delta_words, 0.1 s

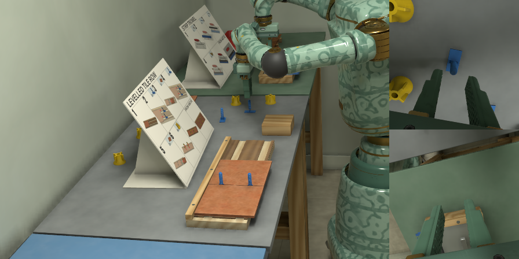R 210 652 2285, 0 100 0, -97 0 26, 26. L 120 725 2062, 0 100 0, -26 0 -96, 30. Base. Camera 799, -4 38 92, 99 10 0

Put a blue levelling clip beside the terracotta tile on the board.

R right 0 L down 11 ccw 1
